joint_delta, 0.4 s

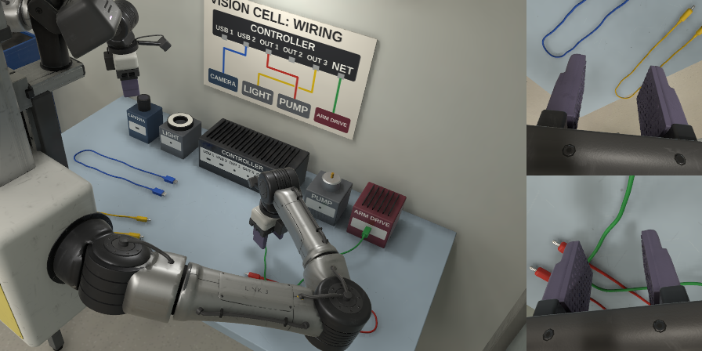R joints 68 59 -73 118 80 -90 -18, 453 -273 80, 2 6 -100, 96 -27 0, 44. L joints 117 44 -97 111 111 -91 27, 466 184 307, 5 -4 -100, -63 -78 0, 46. Torso joints 317. Base. Camera -266 -672 968, 65 39 -65, 57 -82 8

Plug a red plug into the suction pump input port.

R475565493551502525319500 B500500500
